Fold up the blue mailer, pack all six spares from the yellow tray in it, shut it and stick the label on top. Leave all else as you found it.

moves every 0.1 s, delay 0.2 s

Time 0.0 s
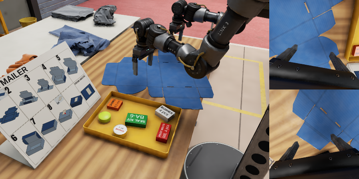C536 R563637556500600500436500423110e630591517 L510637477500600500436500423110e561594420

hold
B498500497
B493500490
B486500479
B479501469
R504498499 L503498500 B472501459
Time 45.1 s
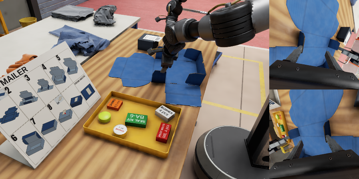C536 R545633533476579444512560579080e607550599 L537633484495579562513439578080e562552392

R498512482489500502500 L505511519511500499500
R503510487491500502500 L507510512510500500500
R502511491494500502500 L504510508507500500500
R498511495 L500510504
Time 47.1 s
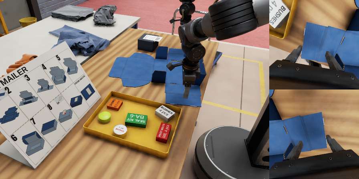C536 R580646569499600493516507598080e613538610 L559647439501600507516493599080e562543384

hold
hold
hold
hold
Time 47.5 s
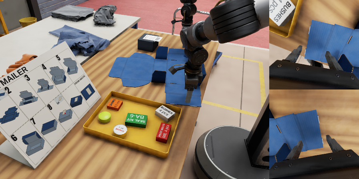C536 R581647570499600494516506598080e613538610 L559647438501600506516494599080e562543383

hold
hold
R499508498 L500508501
R500517497 L501517503
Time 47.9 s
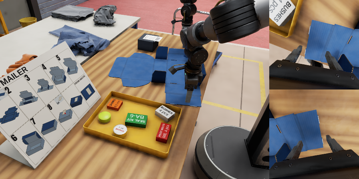C536 R581646570499600494516506598080e613538610 L559647438501600506516494599080e562543383

R500522496 L502522504
R500521496 L501520504
R500517497 L501516503
R500513497 L501512503
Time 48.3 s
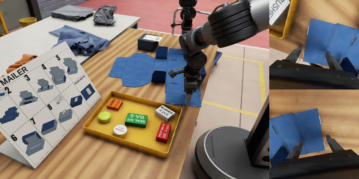C536 R581653569500600494516506598080e612542608 L559653439501600506516494599080e562547385

R499507494 L501507506
R498503490 L502504510
R498501490 L502503511
R497500492 L501501511
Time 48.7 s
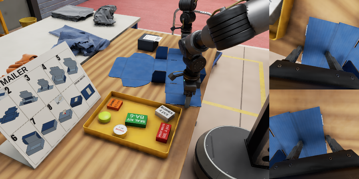C536 R581657567499600495516505599080e611546606 L560657440500600505516495599081e562550388

R498496495 L501498509
R498492495 L501493509
R499486492e498488502 L501487509
R499483490 L501482509
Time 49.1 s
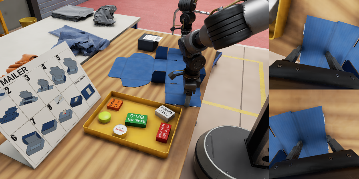C536 R580656566500600496517504599081e610546605 L560657441501600504516496599081e562550390

R498479486 L502478512
R497477482497499501500 L502476516504500499500
R496477479495499501500 L503476521
R496479479494499501500 L503478521506500499500e496486503
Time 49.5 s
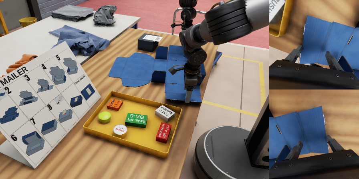C536 R580649565500600497517503599082e609542605 L560650443500600504516496599082e561547389

R497481489491499501500 L502481511509500499500e502489485
R499486504488499502500 L499487496512500498500e510493464
R502502520486500502500 L497503479514500498500
R504520525485500503500 L497520473515500498500
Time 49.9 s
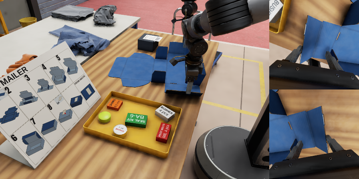C536 R579641561498599488516512598080e611536609 L561641446502599512515488598080e561540385

R505532520485500503500 L499532478515500498500
R502532511486500503500 L499531490514500498500
R499521497491500501500 L500520505510500499500
R497509487494500501500 L501508514506500499500
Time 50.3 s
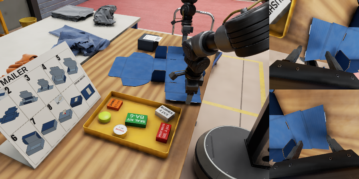C536 R581649568495596471515529595080e621541616 L560649439505596529515471594080e568546371

R497497485495500501500 L501496516505500499500
R500491490493500501500 L501490511506500499500
R500485492491500502500 L502484508509500499500
R500481494491500502500 L501481505510500499500
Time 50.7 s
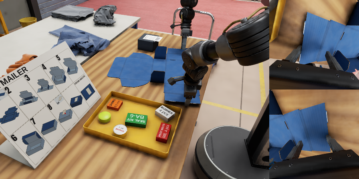C536 R580652565494593463515538592080e623546616 L560652443506593537515462591080e570550369

R500479495491500501500 L502481505509500499500
R499480495492500501500 L501482506508500499500
R500488497 L501489504505500499500
R500495498498500500500 L500494502
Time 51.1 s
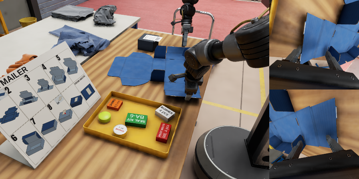C536 R580644562493587452514549586080e627544619 L561645445507587548514451586080e573549364

hold
hold
hold
hold
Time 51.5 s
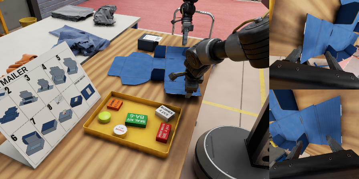C536 R580642562492586449514551585080e628543621 L561642446508586551514448585080e574548362

R502497514e506492505 L498503492499500500500
R503495527501500500500 L497507485497500500500
R501499530508500499500 L497509487489500501500e492494509
R498508522517500497500 L499508494482499503500e481492526
R495514514523499496500 L498507500477499504500
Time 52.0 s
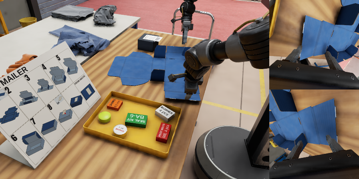C536 R580641568492587451514550585080e630540622 L560644442508587549514451586080e574547363

R495515509525499496500 L498508500476499504500
R495513506525499496500 L497506501477500503500
R496509504522499497500 L498504500480500503500
R498505502514499498500 L499501500487500502500
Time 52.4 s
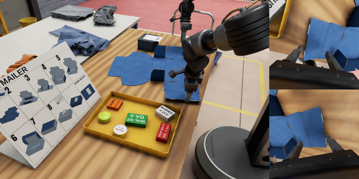C536 R579645573496596474515527595080e622539617 L559647442504597525514475596080e566545374

hold
L500500500
hold
hold
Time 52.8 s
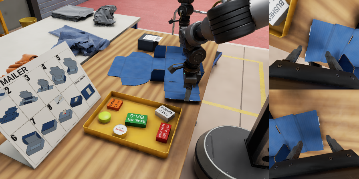C536 R578648575500600494514506599080e613539610 L559648442501600506515493599080e561544387

R500506499492500502500 L501506500507499499500
R500511498484500503500 L501511500515499498500
R501513500480501503500 L502514498520500497500
R501510498481500503500 L502511500520500498500
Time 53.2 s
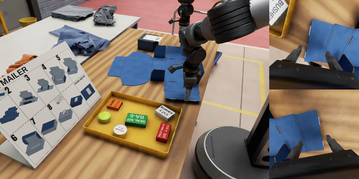C536 R578648574499600491514509599080e615539611 L559649442502600509514491599080e562545385

R500507496486500502500 L501507503515500499500
R499503491 L500502507
R498501489497500501500 L500500511503500500500
R499500489 L501499513502500499500
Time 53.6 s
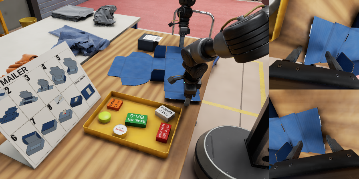C536 R578653574496594467514533593080e623545616 L559653442505595532513467594080e569550372

R499496491496500501500 L501495512505500499500
R499490492494500501500 L501491509507500499500
R499484490491500501500 L501484509510500499500
R499480489489500501500 L502480510511500499500
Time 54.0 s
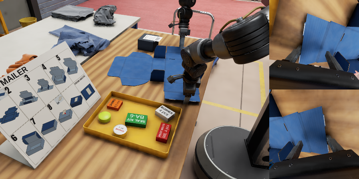C536 R577653570495593464513536592081e623546616 L560653446505593535513464592081e569551372

R499480490489500501500e509491508 L501480509510500499500
R498481492491500502500 L502482507509500499500e504493489
R499488495494500501500 L501488505e502495494
Le501498497
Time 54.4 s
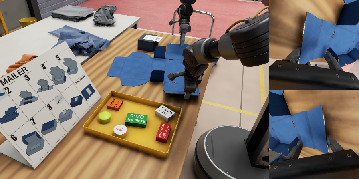C536 R577646567493588454513547587080e626543619 L560646449507588546512453587080e572550367

hold
hold
hold
R500500499500500500460 L500500500501500500460
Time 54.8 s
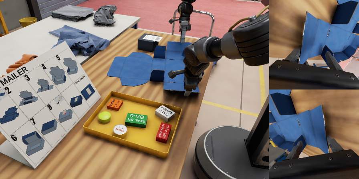C536 R577643566492586449513551585080e627542620 L560643450507586550512449585080e572548365

R500499500500500500460 L500500500501500500460
R500499499500500500460 L500500500500500500460
R500500500500500500460 L500500501500500500460
R500501500500500500460 L501500501500500500460
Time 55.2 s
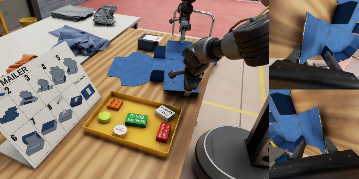C536 R577642566492586449513551585047e627542620 L560643450507586551512449585064e572548365

R500501500500500500467 L501500501500500500460
R500500499 L500500500500500500464
hold
hold
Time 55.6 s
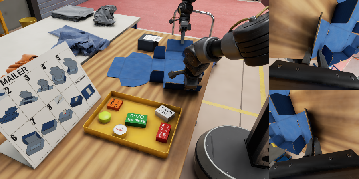C536 R577643566492586449513551585002e627542620 L560643450507586551512449585007e572548365

L500500501
R500500499501499500500 L500499501499500500500
R500499498503499500500 L500498502497500500500
R499497498505499499500 L501497503495500500500
R499496497506500499500 L500495504494500500500
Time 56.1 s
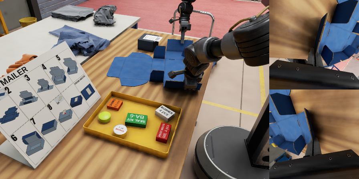C536 R577642566492586449513551585002e627542620 L560643450507586550513449585002e572548365

R499494497508500499500 L500493504492500500500
R500492495510500499500 L501491505490500501500
R499488493514499498500 L502489507487500501500
R499485489517499498500 L502485509483500502500
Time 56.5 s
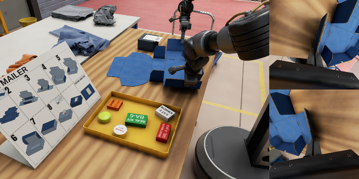C536 R577641565494590457514544589002e625540619 L560641451506590543513456589002e569546369

R499482485519500498500 L501482512480500502500
R499480481520500497500 L501479514479500502500
R499479477520500497500 L502479517479500502500
R498480474519499498500 L503480519480500503500
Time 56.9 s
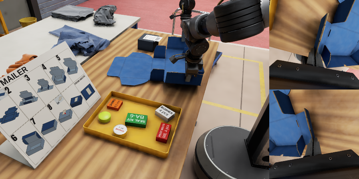C536 R577635561497597477515523596002e616534613 L561636454503597524514476596002e561540383

R499482472518499498500 L504483520482500503500e490475571
R499485470516499498500 L504485521484500502500e496475572
R499488470514500498500 L504488521486500502500e501476566
R498491471511499499500e472489446 L505491522489500501500e505477559
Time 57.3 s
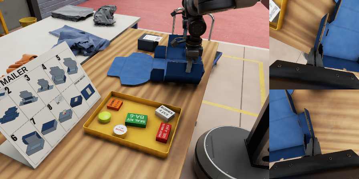C536 R576628552501600502516498599002e599527596 L562628461499600498515502599002e555531410

R498495474509499499500e478487451 L504494520491499501500e507484550
R497496478507499500500e484488459 L503494518493499501500e508489540
R498498484504499500500e491495473 L502497514e506496525
Re496497488 L501498507498499500500e503500510
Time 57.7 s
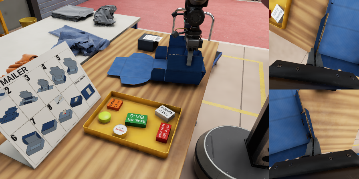C536 R575624540504598520517480597002e587522571 L564624470496598480516520597002e557522437

Le500502502
hold
hold
R501500504498499501540 L498500496502499499540
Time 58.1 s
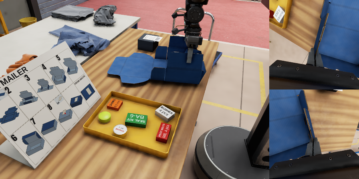C536 R575624537504597523516477596002e586521568 L565624473496597477516523596002e558522440

R502501510496499501540 L498501489505499498540
R503504520492499502540 L496504479508499498540
R504507528489499502538 L496507472511499498534
R505511532486500502500 L495511468514499497500
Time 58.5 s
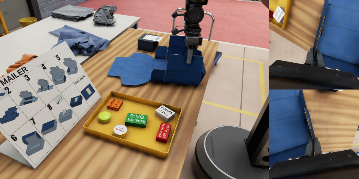C536 R575624539503598520516480597012e587521572 L564624471496598480516521597016e557522436

R505513532484500502500 L495512468516499497500
R505506531487500502500 L495506469513500498500
R503495528492500502500 L496495472508500499500
R492479515497500504500e515495520 L498480488504500501500e503482478
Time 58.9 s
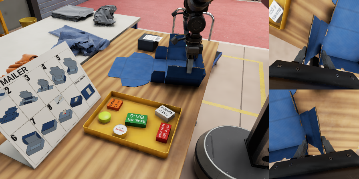C536 R577628550501600503516497599050e597524594 L562628460500600497516503599050e554525411

R478471501501500506500 L501471509501500503500
R458479487503500508500e482482477 L506477535499500505500
R441496480504501509500e470490460 L510492554498500506500
R433509476505501508500 L511502563498500507500
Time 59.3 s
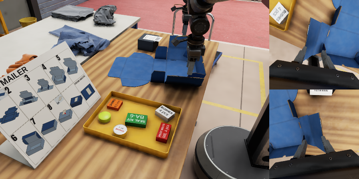C536 R572620556494600497516504599050e603520601 L561620456498600505516496599050e555518404

R434515476504500507500 L510507562498500507500
R445518478503500505500 L510519557499500506500
R460518484501500503500 L510534548500500505500
R478512491 L507548535500500504500e513540542
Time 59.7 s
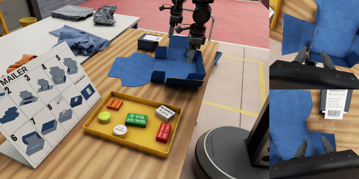C536 R546624547484599502516500599050e591524582 L565622480489599502516500599050e556522433

L504556526501500503500e514543532
L502553518501500502500
L502542513501500502500
L501524507
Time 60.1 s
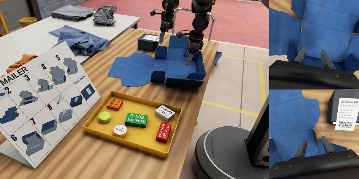C536 R538628544483599503516500599050e589527577 L568640494484599502516500599050e562538447

hold
L500501499
hold
hold
